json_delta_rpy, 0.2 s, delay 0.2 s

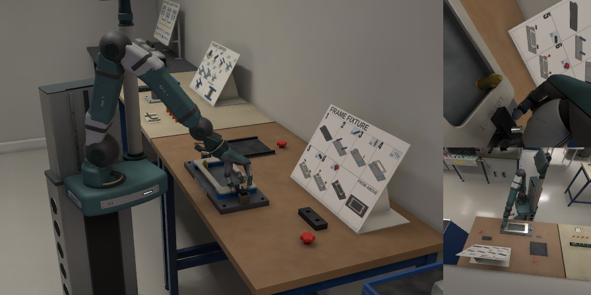R 349 345 61, 33 -9 -94, 26 97 0, 22, tips 15 21 124, 15 72 126, 6 44 70. Base. Camera 1524 -570 807, -75 54 -38, 58 81 0

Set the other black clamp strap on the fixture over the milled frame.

{"arm": {"position": {"x": 0.0, "y": 0.1, "z": 6.9}}}
